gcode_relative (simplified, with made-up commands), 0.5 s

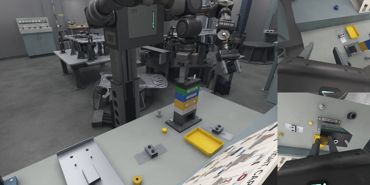R 531 -114 251, 0 0 -100, -34 94 0, 27. L 582 235 218, 62 -36 -70, -50 -86 0, 66. Base. Camera 953 -681 528, -71 54 -45, 61 79 -2

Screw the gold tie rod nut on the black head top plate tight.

T1 G91 G1 X0.2 Y-0.3 Z0.9 A-0.2 B-0.3 C6.5 S38.2
